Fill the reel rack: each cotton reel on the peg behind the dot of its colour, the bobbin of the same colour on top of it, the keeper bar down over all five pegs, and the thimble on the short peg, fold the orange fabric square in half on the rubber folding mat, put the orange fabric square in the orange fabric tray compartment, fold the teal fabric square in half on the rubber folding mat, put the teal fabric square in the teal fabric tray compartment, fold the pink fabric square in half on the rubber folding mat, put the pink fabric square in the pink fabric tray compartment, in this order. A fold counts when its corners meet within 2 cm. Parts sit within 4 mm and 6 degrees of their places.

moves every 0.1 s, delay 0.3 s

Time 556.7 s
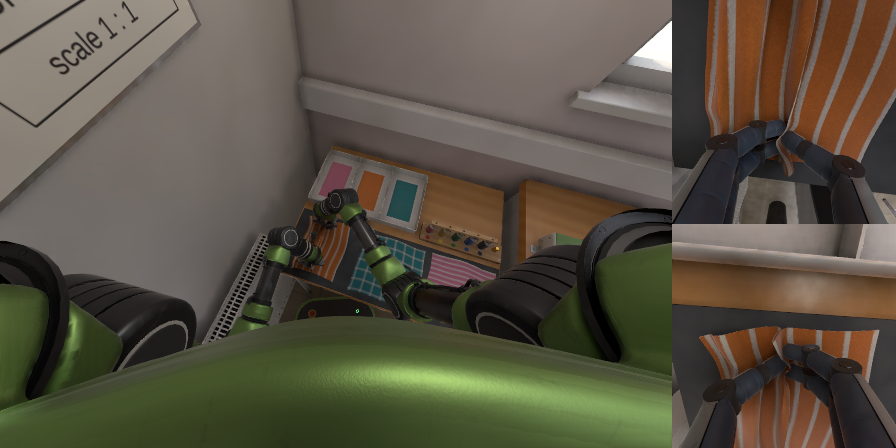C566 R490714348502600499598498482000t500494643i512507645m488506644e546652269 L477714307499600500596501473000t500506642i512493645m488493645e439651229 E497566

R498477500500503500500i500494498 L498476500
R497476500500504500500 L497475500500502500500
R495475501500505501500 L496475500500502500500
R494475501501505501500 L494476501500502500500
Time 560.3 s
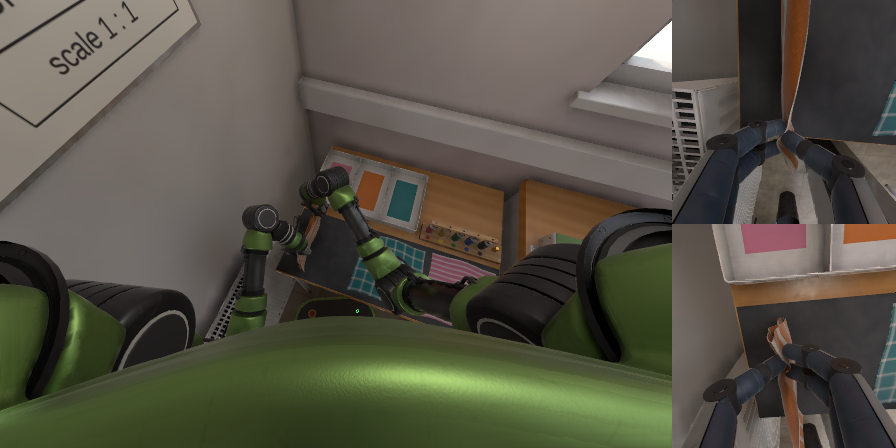C566 R481687350500600500594500467000t500494643i512507645m488507644e542650273 L467687310500600500594500467000t500505642i512493645m488493645e442652232 E497566

R504501498 L503502498
R505502498 L503503498
R505503498 L504503497
R505503497 L504503497
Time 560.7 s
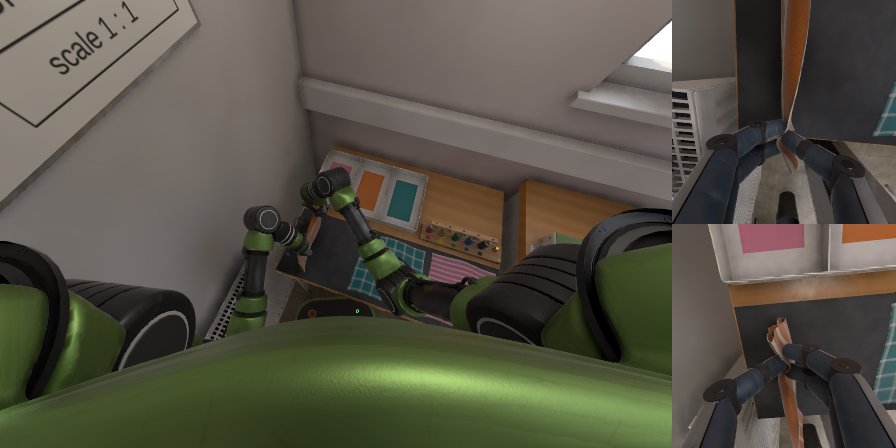C566 R482688350500600500594500467000t500494643i512507645m488507644e542650272 L468688309500600500594500467000t500505642i512493645m488493645e442652232 E497566

R505503497 L505504497
R506504497 L506505497
R506504497 L506505497
R507505497501500501500 L506505497
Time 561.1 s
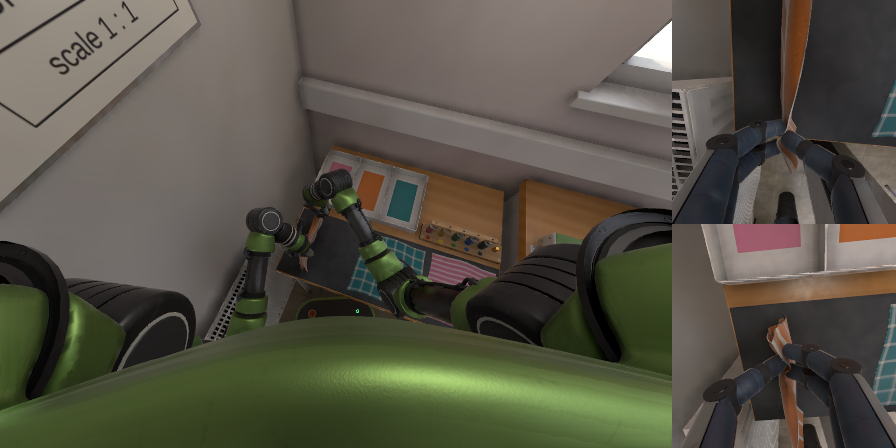C566 R483689349500600500594500467000t500494643i512507645m488507644e543651271 L469689309500600500594500467000t500505642i512493645m488493645e442652231 E497566

R507505497501500502500 L506506496501500501500
R507505497501500503500 L507506496501500502500
R507505497501500503500 L507506496501500503500
R507506496501500504500 L507506497502500504500
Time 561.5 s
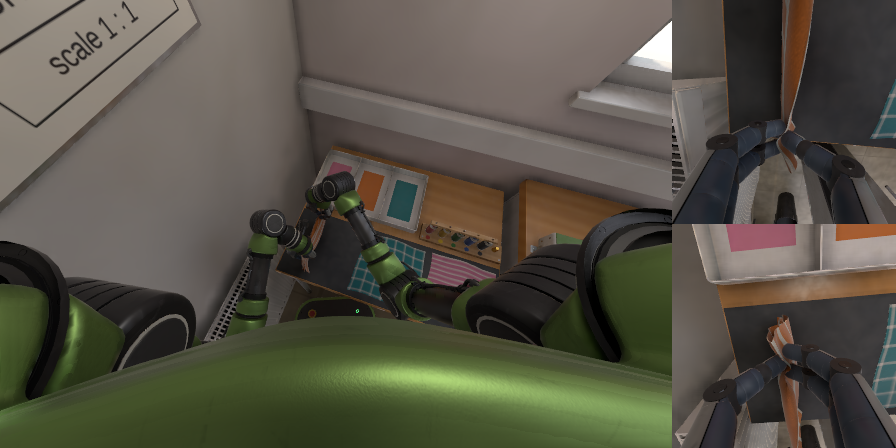C566 R486691348499600500594501467000t500494643i512507645m488507644e545651269 L472691308499600500594501467000t500505642i512493645m488493645e441652230 E497566

R507506497502500504500 L506506497502500504500
R507507497502500505500 L507506497502500505500
R507507497502500505500 L507506497502500505500
R507506497502500505500 L507506497502500505500
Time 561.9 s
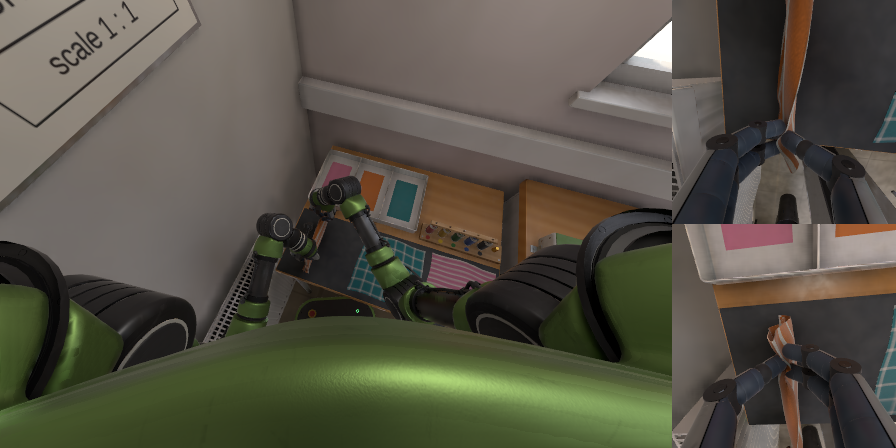C566 R488693348495600502594505467000t500494643i512507645m488507644e547652265 L474694307495600502594506467000t500505642i512493645m488493645e439651229 E497566

R507506497502500505500 L506506496502500505500
R507506497502500506500 L506506496502500505500
R507507497502500506500 L506507496502500505500
R507507497502500506500 L506507496502500506500
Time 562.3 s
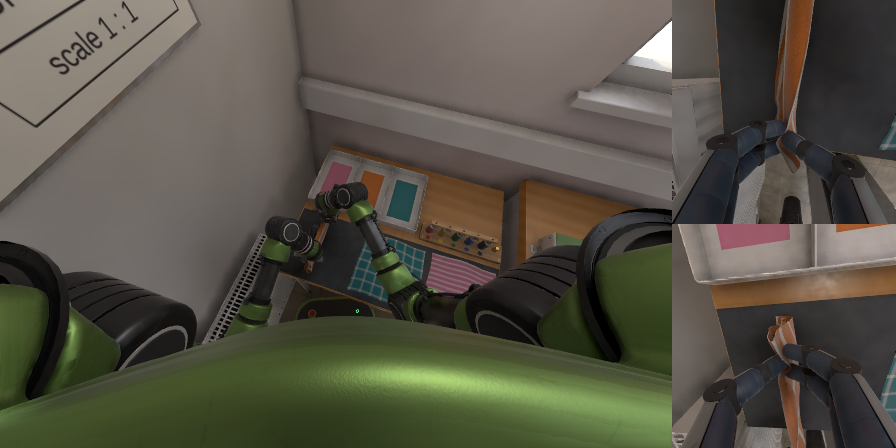C566 R490696347489599504594512467000t500494643i512507645m488507644e550653261 L476696306488599504594512467000t500505642i512493645m488493645e437651229 E497566

R506506497502500506500 L506507497502500506500
R506506497502500506500 L506506497502500506500
R506506497503500506500 L507506497502500506500
R507507497503500507500 L507506496502500506500
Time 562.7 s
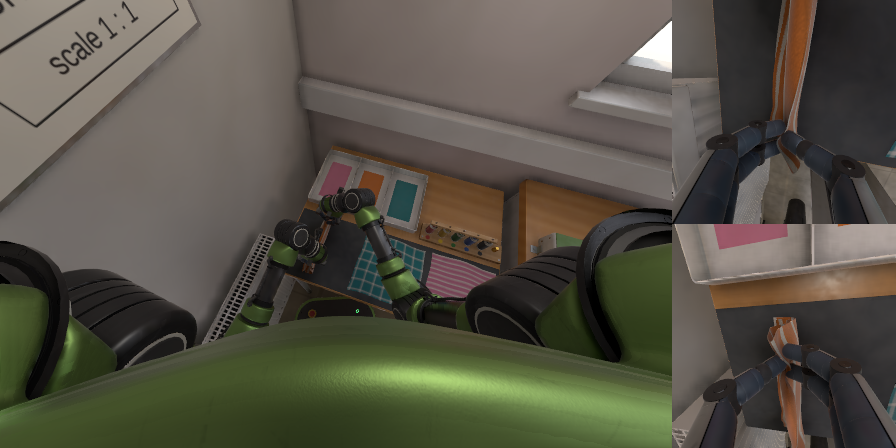C566 R492698346481598506593520468000t500494643i512507645m488507644e552653257 L478699305481598507593520468000t500505642i512493645m488493645e435651230 E497566

R507507497502500507500 L507506496503500506500
R507507497502500507500 L506506497503500506500
R506507497502500506500 L506507497502500506500
R506507497503500506500 L506507497502500506500
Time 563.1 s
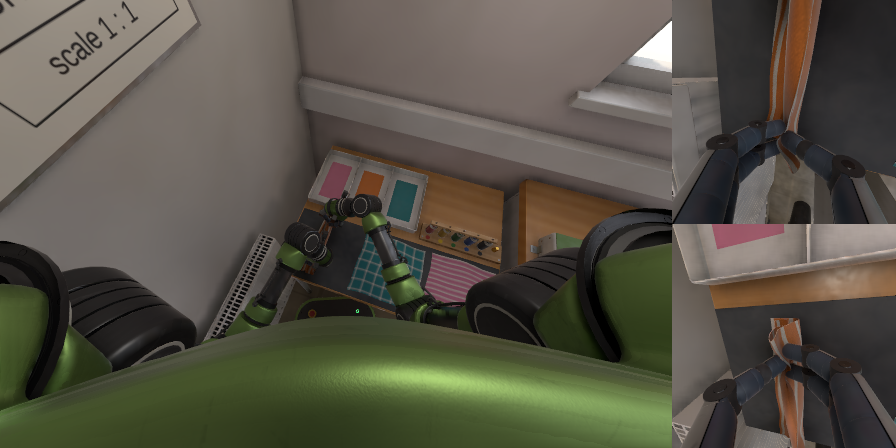C566 R494701345473596509591528468000t500494643i512507645m488507644e554653253 L480701305474596509591528469000t500505642i512493645m488493645e434651232 E497566

R506506497503500506500 L507507497502500506500
R506506497502500507500 L507506497502500506500
R506506497502500507500 L506507496502500506500
R506506497502500506500 L506506496503500506500
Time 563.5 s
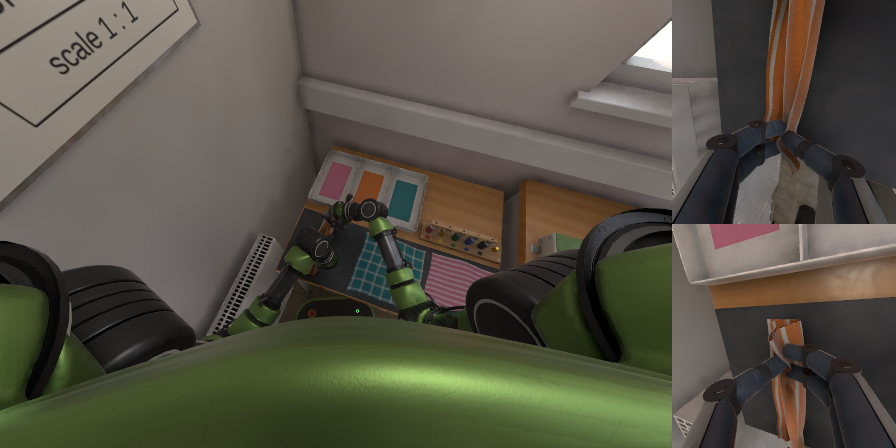C566 R496703345466593512588536470000t500494643i512507645m488507644e555653250 L482704304466593512588536469000t500505642i512493645m488493645e434652234 E497566

R507507497502500506500 L506506497503500506500
R507507496502500506500 L507506497502500506500
R507506496502500506500 L507506496502500506500
R507506496502500505500 L507506496502500505500
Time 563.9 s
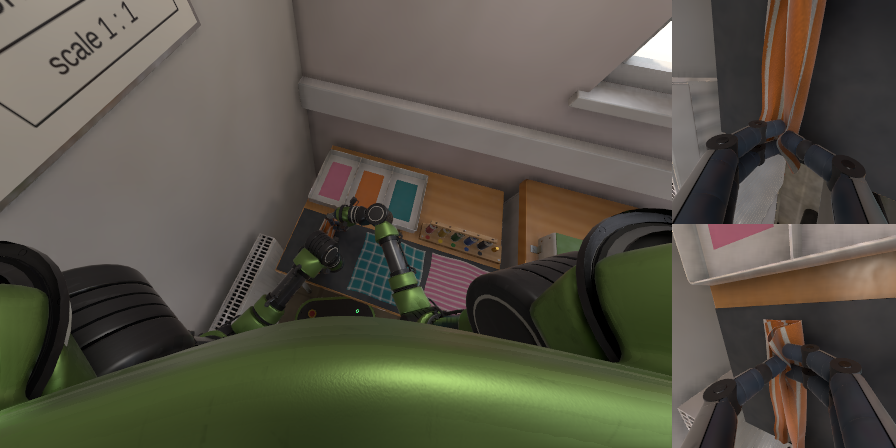C566 R498706344459590514585544470000t500494643i512507645m488507644e555653247 L484706303459590515585543471000t500505642i512493645m488493645e434652237 E497566

R507505497502500505500 L507506496502500505500
R507505497502500505500 L507505497501500504500
R507505496502500504500 L508505496501500504500
R508505496502500504500 L507504496501500504500
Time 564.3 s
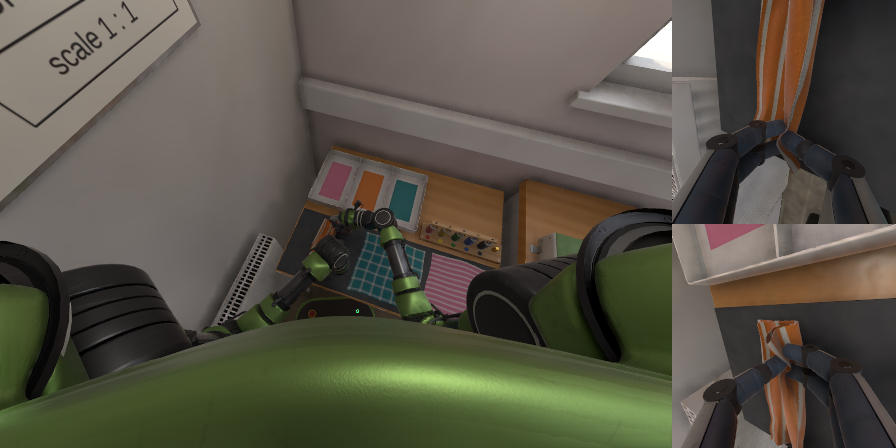C566 R500708343453587516582549471000t500494643i512507645m488507644e555653245 L486708303454587516582549472000t500505642i512493645m488493645e435652239 E497566

R508504496501500504500 L508504496502500504500
R508503497501500504500 L508503496501500503500
R507503497 L508503496501500503500
R507502497501500502500 L507503496
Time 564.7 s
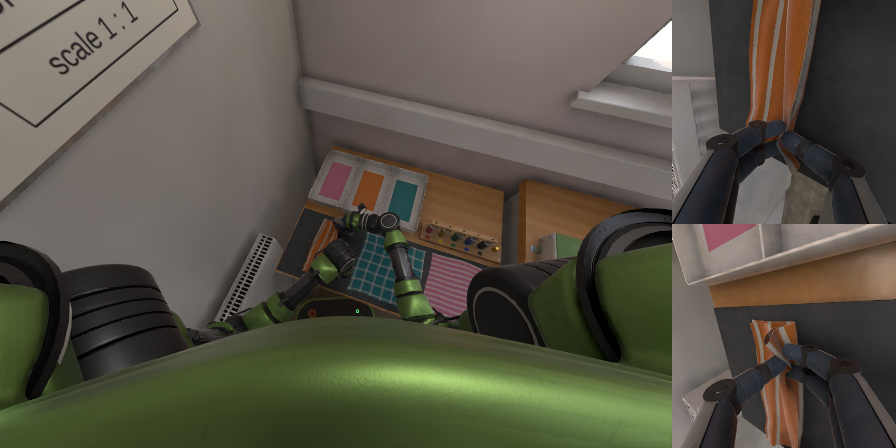C566 R503710342448583518579555473000t500494643i512507645m488507644e555653243 L489710301448584518579555473000t500505642i512493645m488493645e437653242 E497566

R506502497 L506502497
R506502496 L506502497
R505502497 L505501497
R504502497 L505501497
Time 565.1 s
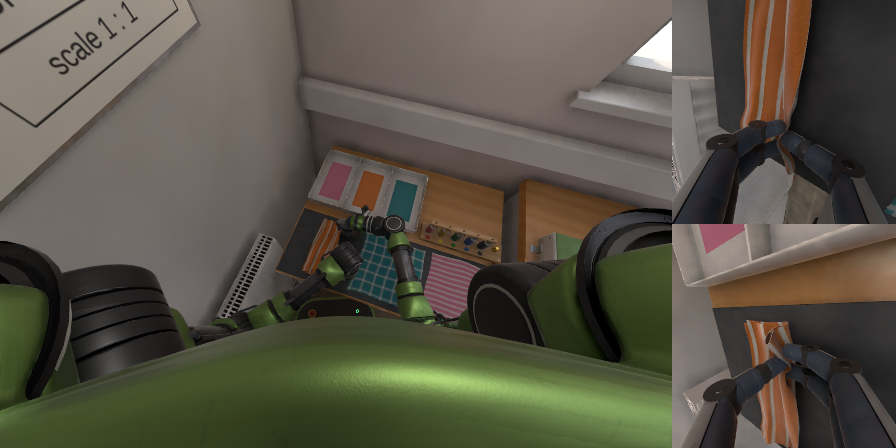C566 R506711341445582519577558473000t500494643i512507645m488507644e554653243 L491711300446582519577557473000t500505642i512493645m488493645e438653244 E497566

R504501498 L504501497
R504501498 L503501498
R503501498 L503501498
R502500498
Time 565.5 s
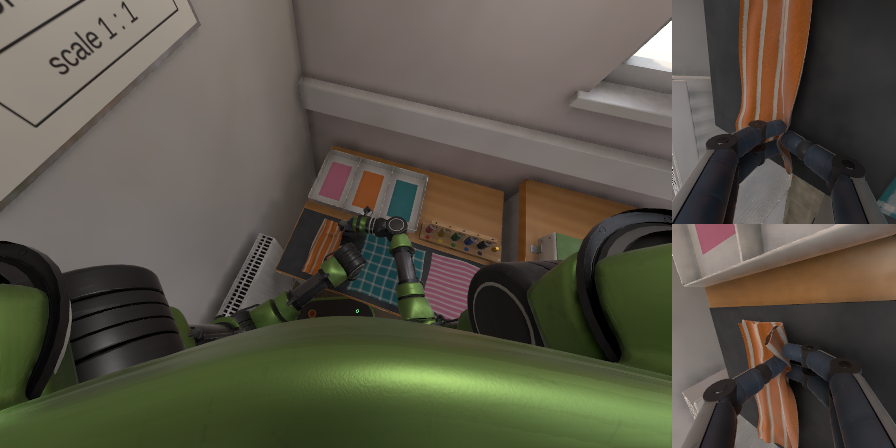C566 R507711340445582519577558473000t500494643i512507645m488507644e554653242 L493712300446582519578557473000t500505642i512493645m488493645e439653244 E497566

R502500498 L502500498
hold
hold
hold
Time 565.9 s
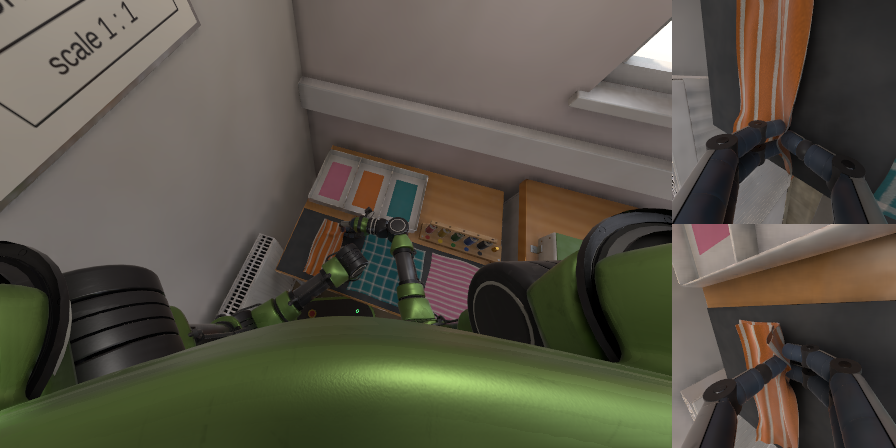C566 R508712340445582519577558473000t500494643i512507645m488507644e554653242 L494712300446582519578557473000t500505642i512493645m488493645e440653245 E497566

hold
hold
L499500499
R499500499
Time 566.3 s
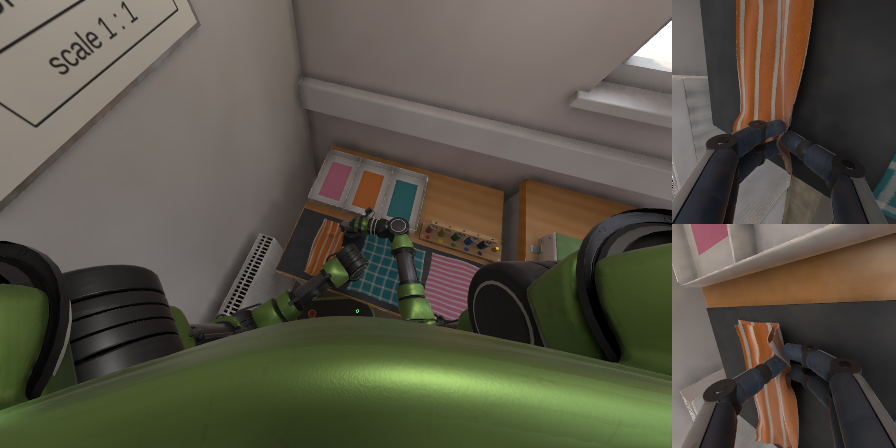C566 R509712340445582519577558473000t500494643i512507645m488507644e554653242 L494712299446582519578557473000t500505642i512493645m488493645e440653245 E497566

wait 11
R500499499
R501499499t500504498i500497499m500497499 L501499498t500497499i500502499m500503499
Rt500495501i500504501m500505501 Lt500506502i500495501m500496501
R501499499t500487503i500511502m500511502 Lt500513503i500489502m500489502
Rt500485503i500513502m500513502 L500500499t500515503i500488502m500487502
Rm500509501 Lm500491501
hold
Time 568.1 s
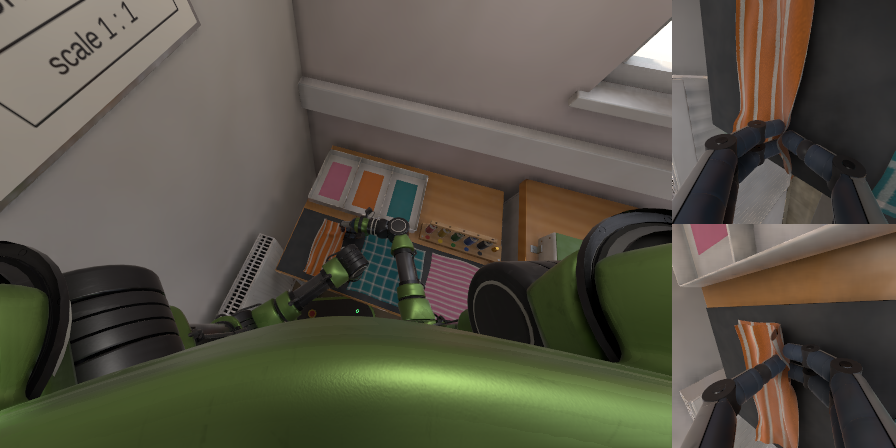C566 R509712340445582519577558473005t500489644i512511646m488511645e554653242 L495712299446582519578557473004t500511644i512489645m488489645e440653245 E497566

Rt500499500
hold
Lt500503501
hold
R501499499 L501499499
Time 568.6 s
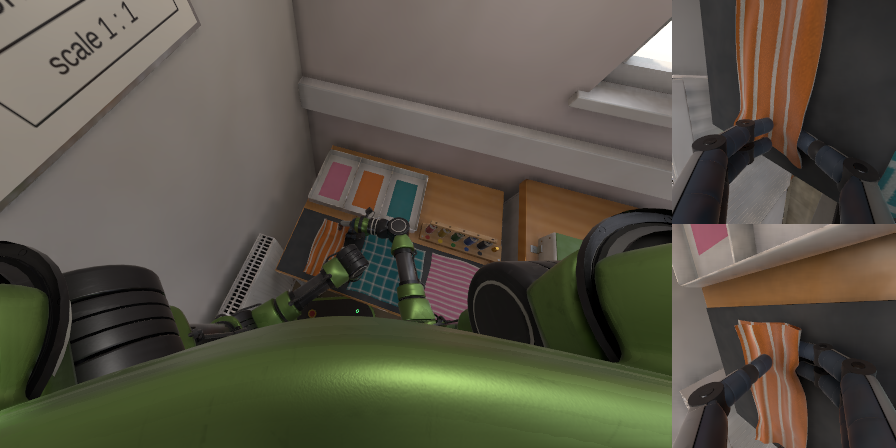C566 R509712340445582519577558473024t500479646i512520647m488520647e554653242 L495712299446582519578557473022t500519645i512480647m488480647e440653245 E497566

R502499499 Lt500504501
R502498498 L502499498t500504501m500499500
R502498498 L503499498t500504501
R503498498 L504498498
R504498498 L504498498t500504501
R504497497t500499500m500501500 L504498497i500499500
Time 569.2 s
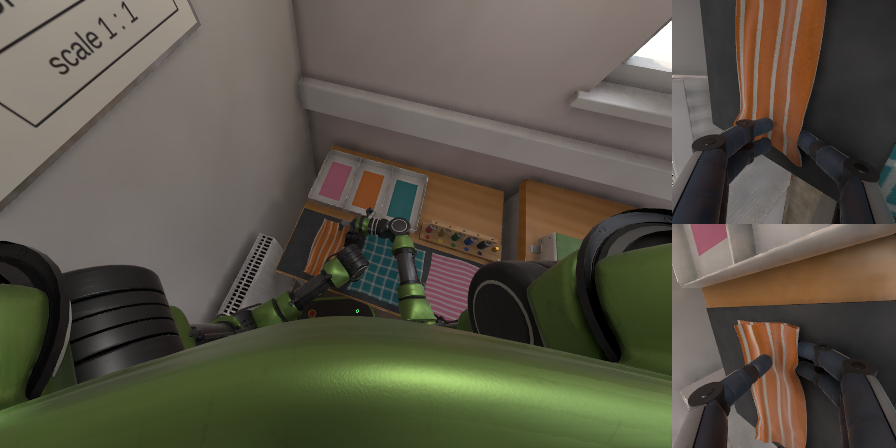C566 R509712340445582519577558473024t500479646i512520647m488520647e554653241 L495712299446582519578557473023t500521645i512480647m488480647e440653245 E497566

R504497497 L504497497t500503500
R504497497i500501500m500501500 L505497497t500503500i500498500m500499500
R504497498t500499500m500501500 L505497497t500501500i500499500
R505497498t500499500i500501500m500501500 L505497497t500499500i500499500m500499500
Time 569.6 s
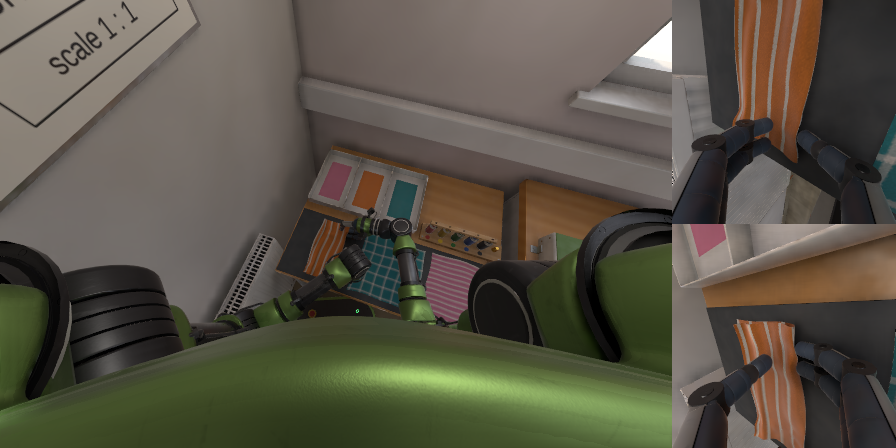C566 R511711339445582519577558473025t500478646i512520647m488520647e553652240 L497711298446582519578557473027t500524646i512480647m488480647e441653246 E497566

R505496497m500501500 L504497497t500498500
R504496497t500499500i500501500m500501500 L504497498i500499500m500499500
R504496497499500498500m500501500 L504496498500500499500
R504496498499500497500t500499500i500502500m500501500 L504496498499500498500t500500499i500499500m500499500
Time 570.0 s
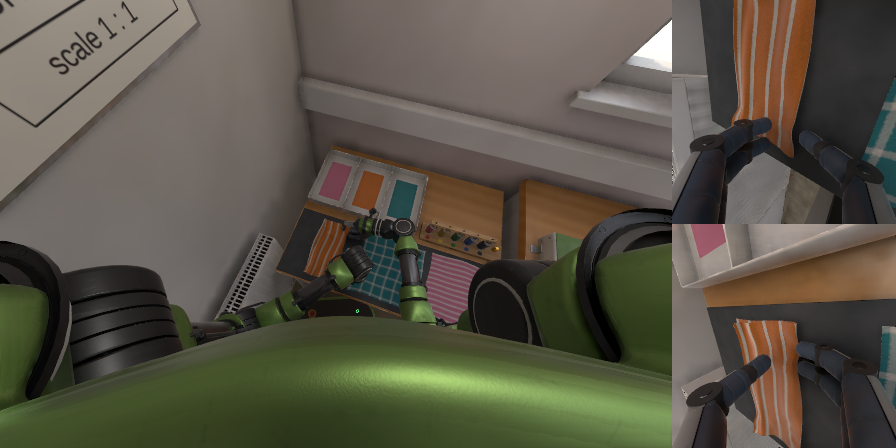C566 R513710338445582519577558473027t500477646i512521647m488521647e553652240 L499710298446582519578557473028t500524646i512479647m488479647e442653246 E497566

R503495498499500496500m500501500 L504495498499500496500
R502495498498500495500t500499500m500501500 L503495498498500495500t500501500i500499500m500499500
R501494498498500494500m500501500 L502494498498500494500t500501500m500499500
R501494499498500493500t500499500m500501500 L501494498498500493500t500502500i500499500m500499500
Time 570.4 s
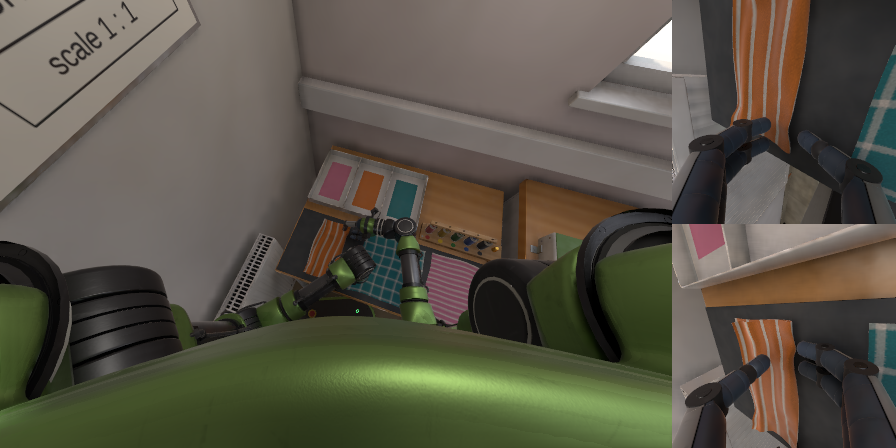C566 R514709338447583518578556473029t500477646i512522647m488522647e553652239 L500709297447583518578556473028t500523646i512478647m488478647e442653247 E497566

R501493499498500492500m500501500 L500493499498500492500t500501500m500499500
R500493499497500491500t500499500i500501500m500501500 L500493499497500492500t500501500i500498500m500499500
R499493499497500491500m500501500 L499493499497500492500m500499500
R498493500497500491500t500499500i500502500m500501500 L499494500497500492500t500501500m500499500
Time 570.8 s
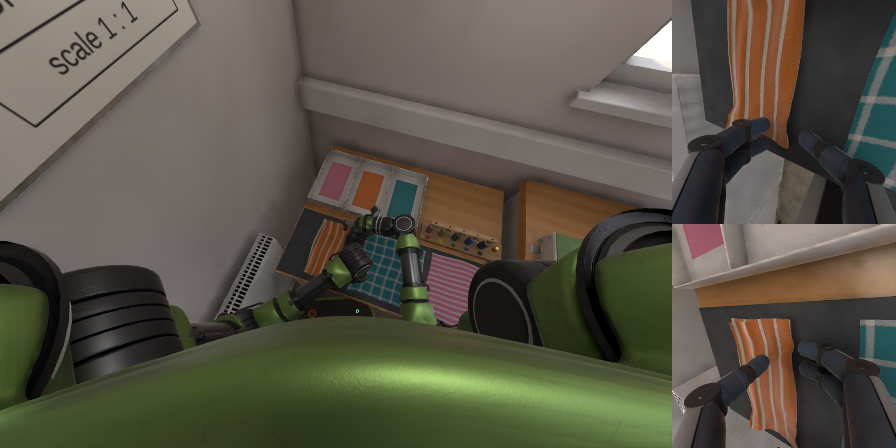C566 R515707337455588516583548471031t500476646i512523647m488523647e553652238 L501707297455588516583548471031t500525645i512477647m488477647e440653245 E497566

R498493500497500492500 L498494500497500491500
R498493500497500491500t500499500m500501500 L498493500497500491500t500501500m500499500
R498494500497500491500 L498493499497500491500
R498493500497500491500t500499500m500501500 L498493500498500491500t500501500i500499500m500499500
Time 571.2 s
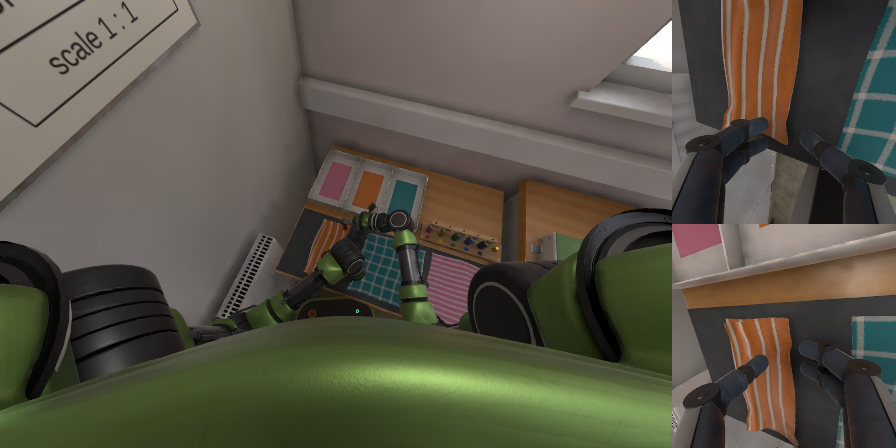C566 R515705337464592513587539470033t500475646i512525647m488524647e554652239 L501705297463592513587539470033t500526645i512475647m488476647e438653243 E497566

R498493500498500492500 L498494500498500492500
R498493500498501492500 L498494500498500492500
R498493500498501493500 L498494500498500493500
R498494500498500494500t500499500i500501500m500501500 L498494500498500494500m500499500
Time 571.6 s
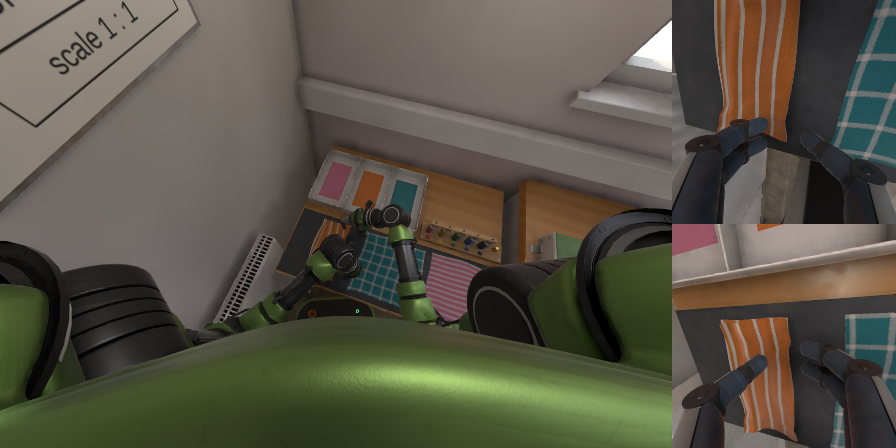C566 R515703338475596509591526468035t500474646i512525647m488525647e555653242 L501702297475596509591526468035t500527645i512475647m488475647e435653240 E497566

R498495500498500495500 L498495500498500495500
R498495500498500496500 L498496499498500496500
R499496500499500496500 L498496499499500497500
R499496499 L499497499499500498500
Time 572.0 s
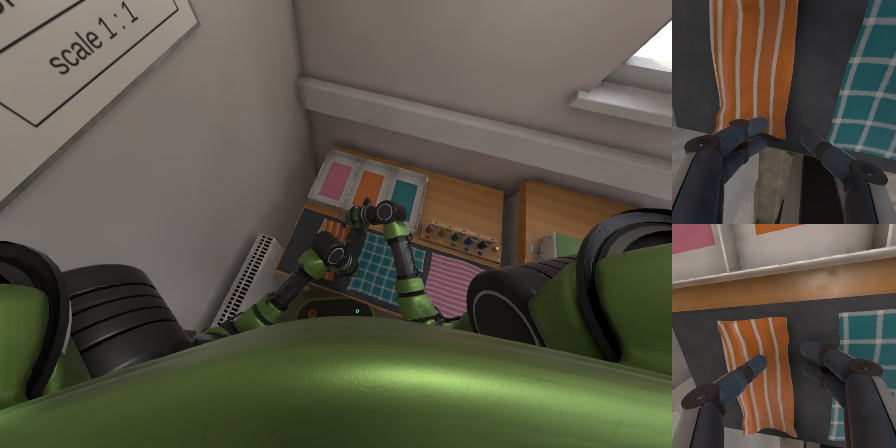C566 R514701338483598506593518467036t500473646i512526647m488526647e555653244 L500701297483598506593518468035t500527645i512474647m488474647e434652238 E497566

R499497499499500498500 L499497499500500498500
hold
L500498499500500499500
L500499500
